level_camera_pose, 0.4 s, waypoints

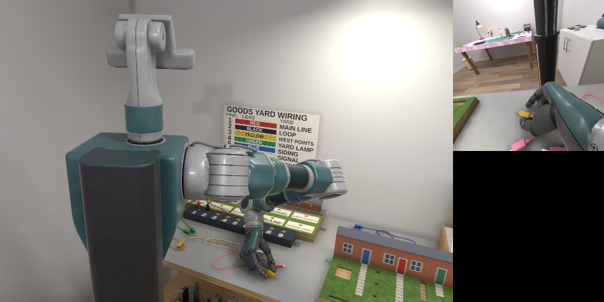R 143 659 893, 52 71 -48, -67 0 -74, 13, tips 15 27 124, 15 66 125, 7 44 68, -10 41 62, -22 40 55. Camera 675, 1 30 95, 100 -2 0
R536665473552571452433500426013t500500500i500500500m500500500r500500500l500500500

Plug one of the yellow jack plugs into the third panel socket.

R535663474552571452433500426013m499500506r500500504l500499505
